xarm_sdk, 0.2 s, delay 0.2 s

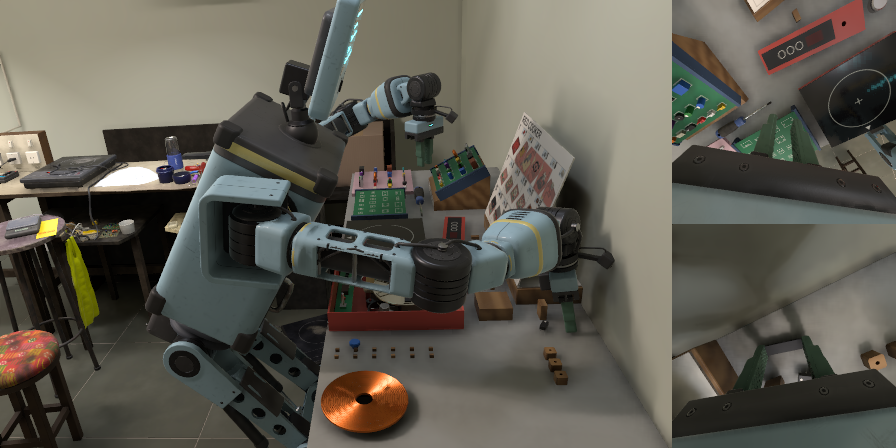R 667 -159 19, 20 -5 -98, -21 -98 1, 49. L 411 387 196, 0 0 -100, -70 -71 0, 21. Base. Camera 324 -1150 673, -11 91 -39, 99 9 -7
right.set_servo_cartesian([667.5, -158.5, 18.8, 179.4, -12.0, -12.0])
right.set_gripper_position(376)
left.set_servo_cartesian([410.6, 386.7, 196.3, 179.8, 0.0, -44.7])
left.set_gripper_position(161)
base.move(0.0, 0.0, 0.0)

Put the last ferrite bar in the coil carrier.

right.set_servo_cartesian([636.2, -192.0, 37.3, 179.5, -11.0, 10.4])
right.set_gripper_position(300)
left.set_servo_cartesian([410.3, 386.3, 196.7, 179.8, 0.0, -44.7])
